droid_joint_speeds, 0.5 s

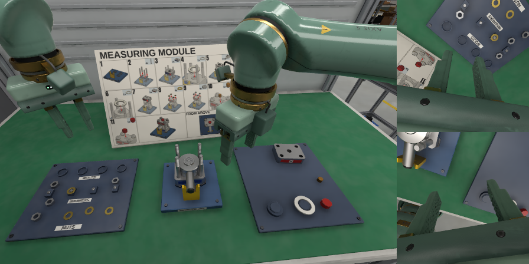R joints 115 28 -90 109 -113 113 5, 442 -85 154, 0 0 -100, 63 -77 0, 65. L joints 129 51 -105 106 -108 113 -129, 480 255 182, 0 0 -100, -57 82 -1, 30. Torso joints 260. Base. Camera 183 0 434, 75 0 -67, 0 -100 0

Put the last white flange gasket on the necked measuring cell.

[0.09, 0.42, -0.09, 0.32, 0.06, -0.05, -0.76, 0.40, 0.00, 0.00, 0.00, 0.00, 0.00, 0.00, 0.00, 0.73, 0.000, 0.000, 0.000, 0.000]
